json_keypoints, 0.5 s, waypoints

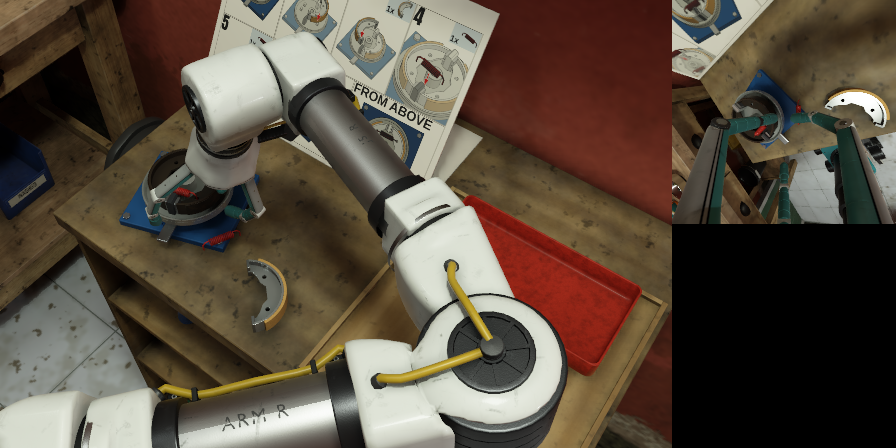R 501 -106 93, 18 30 -94, -90 -32 -28, 66, tips 0 -18 200, 16 9 199, -71 41 200. Base. Camera 43 -523 858, 52 28 -81, 47 -88 0
{"arm": {"points": [479.2, -141.5, 205.5, 540.2, -91.6, 105.2, 462.4, -119.5, 81.0], "thumb": [0.0, -17.7, 199.5], "index": [15.7, 9.2, 199.2], "middle": [-71.4, 41.4, 200.0]}, "base": [0.0, 0.0, 0.000]}

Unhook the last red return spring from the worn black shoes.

{"arm": {"points": [519.0, -72.0, 216.7, 554.5, -69.3, 94.3, 469.2, -58.9, 100.1], "thumb": [0.0, -18.4, 199.6], "index": [15.9, 9.4, 199.3], "middle": [-71.4, 41.4, 200.1]}, "base": [-0.1, 0.1, 0.000]}
